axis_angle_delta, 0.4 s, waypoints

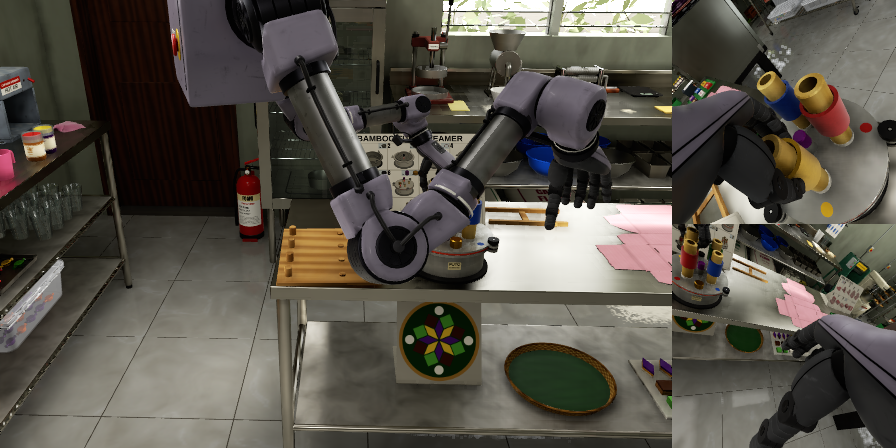R 481 -310 414, 0 0 -100, 82 57 0, 96, tips 15 -12 123, 26 105 124, 5 106 125, -16 106 122, -40 102 103. L 577 288 204, 0 0 -100, -64 77 0, 42, tips 15 -18 124, 23 -75 125, 5 -76 125, -12 -43 56, -28 -40 51. Base. Camera -158 -1032 806, 29 86 -43, 95 -32 0

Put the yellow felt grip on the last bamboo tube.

right position: 0.0 0.0 0.0; thumb: 0.0 0.0 0.0; index: 0.0 0.0 0.0; ring: 0.0 0.0 0.0
left position: -0.1 0.1 0.0; rotation: 0.68 0.69 0.24 0.1; gripper: 4.2; thumb: 0.0 0.1 0.0; index: 0.0 -0.1 0.0; middle: 0.0 0.0 0.0; ring: 0.0 0.0 0.0; little: 0.0 0.1 0.1
